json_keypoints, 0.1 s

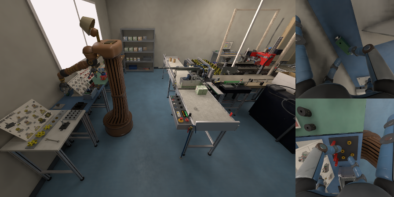R 410 -394 196, 0 1 -100, -65 76 0, 37, tips 0 -28 179, 144 0 160, 0 29 179, -144 0 160. L 814 -14 81, 9 5 -100, -91 -41 -10, 40, tips 0 30 179, 146 0 158, 0 -30 179, -146 0 157. Base. Camera -602 1650 1101, -1 -82 -58, -100 1 0
{"right": {"points": [409.7, -395.0, 315.8, 428.6, -415.9, 195.7, 391.2, -372.5, 195.9], "thumb": [0.0, -28.4, 178.6], "index": [143.9, 0.3, 159.5], "middle": [0.1, 28.6, 178.6], "ring": [-143.7, -0.1, 159.7]}, "left": {"points": [804.2, -19.5, 200.1, 787.3, -25.9, 77.7, 841.6, -1.2, 83.6], "thumb": [0.0, 29.8, 178.7], "index": [145.7, 0.0, 157.6], "middle": [0.2, -29.8, 178.8], "ring": [-146.0, 0.0, 157.3]}, "base": [0.0, 0.0, 0.000]}

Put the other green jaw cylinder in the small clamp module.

{"right": {"points": [409.8, -394.4, 316.3, 428.6, -415.5, 196.2, 391.3, -372.1, 196.4], "thumb": [0.0, -28.0, 178.7], "index": [146.5, 0.3, 157.0], "middle": [0.1, 27.9, 178.9], "ring": [-146.2, -0.1, 157.3]}, "left": {"points": [803.8, -17.7, 183.1, 788.1, -24.2, 60.6, 842.5, 0.2, 66.9], "thumb": [0.0, 29.6, 179.4], "index": [146.4, 0.0, 157.9], "middle": [0.2, -29.8, 178.9], "ring": [-146.0, 0.0, 157.2]}}
